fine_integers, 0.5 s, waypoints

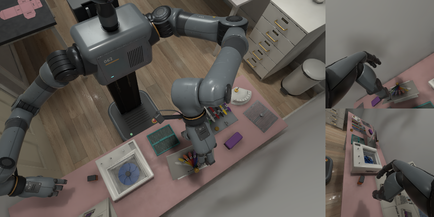R 390 -485 223, 0 0 -100, 64 76 0, 23, tips 17 19 124, 26 73 125, 6 44 75, -13 40 67. L 582 12 449, 0 0 -100, -100 0 0, 88, tips 17 6 124, 28 -98 125, 6 -99 125, -13 -40 67. Base. Camera 612 -144 1043, -31 23 -92, 54 84 3
39028,-48538,22287,10774,29475,21,2256,1650,1950,12367,2591,7331,12534,560,4380,7495,-1310,4019,6665,58203,1219,44866,-22211,22206,-10,8809,1694,594,12366,2825,-9785,12488,560,-9943,12457,-1312,-4048,6700,0,0,0

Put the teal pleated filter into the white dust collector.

39013,-48493,22279,10774,29473,15,2291,1629,1965,12370,2594,7302,12532,560,4396,7512,-1316,4018,6675,52626,1225,37218,-21997,22486,-44,4747,1704,-1532,12386,2624,-7521,12479,560,-7612,12458,-1293,-4054,6681,1,-3,2
